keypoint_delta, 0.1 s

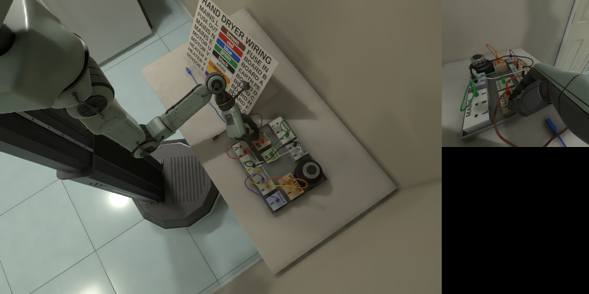R 49 1110 371, 61 79 -6, -11 0 -99, 1, tips 21 41 149, 22 70 151, 8 54 76, -13 52 67. Base. Camera 2045, -8 96 28, 100 8 0

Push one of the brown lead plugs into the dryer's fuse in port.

R500500500501501504500501495t499496500i500505500m500500501r500499501 B500500500
